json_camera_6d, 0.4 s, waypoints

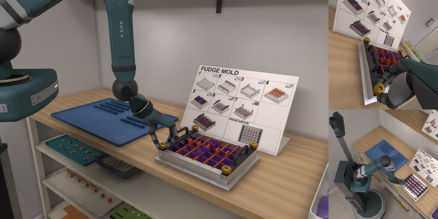R -6 116 876, -1 91 41, 99 -4 11, 16, tips 7 32 122, 24 63 124, 8 63 124. Base. Camera 1309, 0 -95 -33
{"arm": {"position": [-0.006, 0.116, 0.876], "rotation": [-0.116, -0.409, 0.905, 0.993, -0.043, 0.108], "gripper": 0.016, "thumb": [0.007, 0.032, 0.122], "index": [0.024, 0.063, 0.124], "middle": [0.008, 0.063, 0.124]}, "base": [0.000, 0.000, 0.000]}

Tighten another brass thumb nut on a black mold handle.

{"arm": {"position": [-0.006, 0.116, 0.876], "rotation": [-0.115, -0.415, 0.902, 0.993, -0.042, 0.107], "gripper": 0.001, "thumb": [0.023, 0.066, 0.106], "index": [0.021, 0.049, 0.119], "middle": [0.005, 0.044, 0.115]}, "base": [0.000, 0.000, 0.000]}
